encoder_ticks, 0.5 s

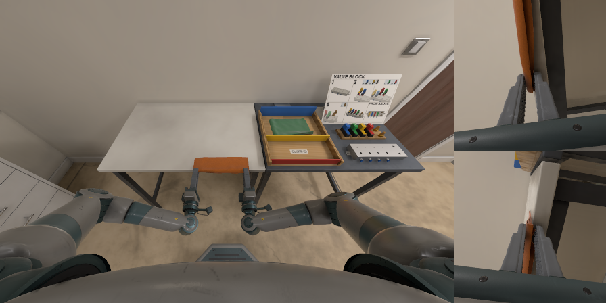R joints 35 26 -107 101 -58 -95 22, 534 -98 -7, 100 1 -3, -3 0 -100, 15. L joints 38 33 -112 104 -58 -95 27, 533 163 -5, 100 0 -3, -3 0 -100, 15. Torso joints 798. Base. Head 0 52. Camera 130 0 688, 61 0 -79, 0 -100 0
2448,2347,825,3195,1388,969,2298,15,2483,2427,774,3233,1391,964,2355,15,798,0,0,2048,2047,2639

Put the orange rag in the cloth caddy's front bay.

2447,2353,825,3212,1390,965,2288,15,2482,2427,762,3239,1386,948,2356,15,798,0,0,2048,2048,2639
